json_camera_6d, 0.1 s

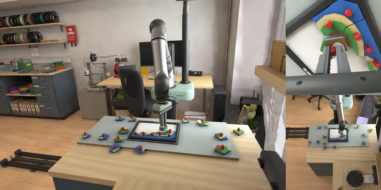R 111 154 1006, 6 95 32, -67 28 -69, 10. Base. Camera 544, -6 -95 -31
{"arm": {"position": [0.111, 0.154, 1.006], "rotation": [0.743, 0.167, -0.648, -0.666, 0.276, -0.693], "gripper": 0.010}, "base": [0.000, 0.000, 0.000]}

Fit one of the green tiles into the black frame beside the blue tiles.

{"arm": {"position": [0.110, 0.159, 1.007], "rotation": [0.743, 0.167, -0.648, -0.666, 0.276, -0.693], "gripper": 0.000}, "base": [0.000, 0.000, 0.000]}
